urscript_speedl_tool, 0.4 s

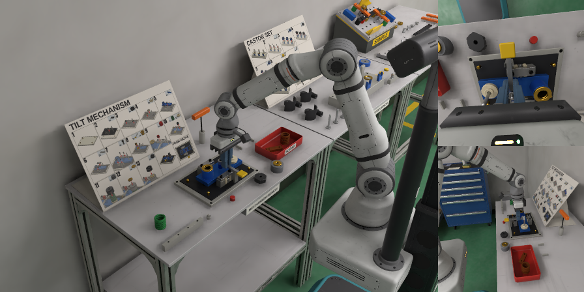R 24 1008 1356, -1 100 0, -68 -1 -73, 9. Camera 1081, 0 57 82, 100 0 0

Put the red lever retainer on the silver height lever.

speedl(in_tool([0.000, 0.000, 0.000, 0.00, 0.00, 0.00]), a=5)
rq_move(197)
